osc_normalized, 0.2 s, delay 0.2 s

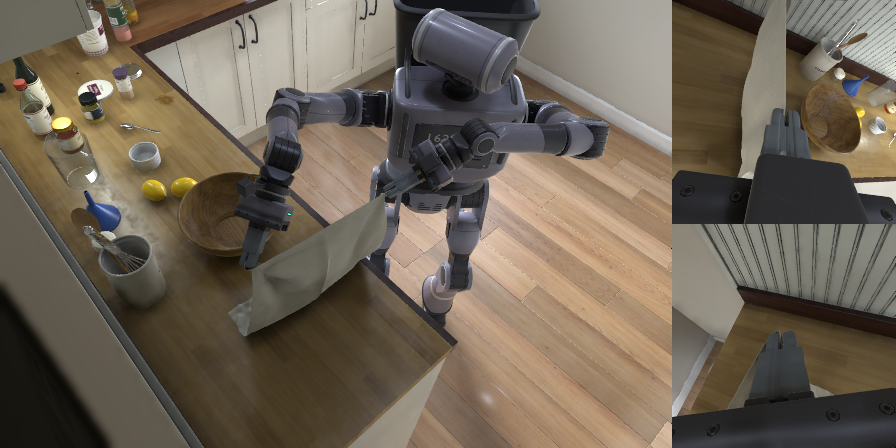R 665 -455 374, 73 -25 -63, -32 -95 1, 2. L 470 -187 382, 34 -81 -48, -76 -54 36, 2. Camera 1218 -273 1193, -62 -2 -78, -7 100 2

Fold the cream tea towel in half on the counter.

[0.099, 0.117, -0.231, -0.008, -0.023, 0.057, 1.00, 0.140, 0.132, -0.244, 0.117, 0.031, 0.087, 1.00]
